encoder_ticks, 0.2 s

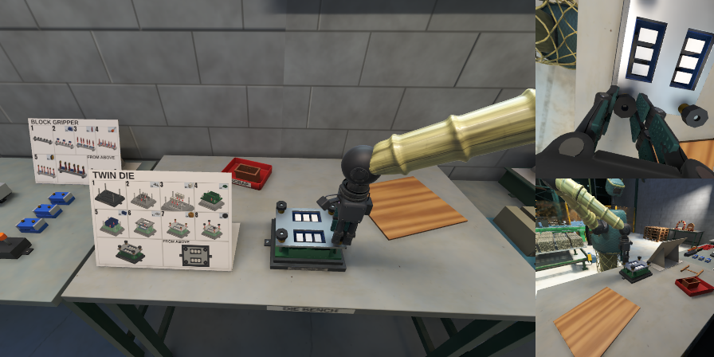R joints 142 42 31 131 -71 -54 163, 551 -213 139, 0 0 -100, 99 -16 0, 31. Torso joints 637. Base. Camera 136 -1 659, 79 -1 -62, -1 -100 0
3658,2525,2404,3540,1241,1429,3903,31,637,0,0,2048

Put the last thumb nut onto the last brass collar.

3658,2523,2402,3540,1241,1430,3908,20,637,0,0,2048
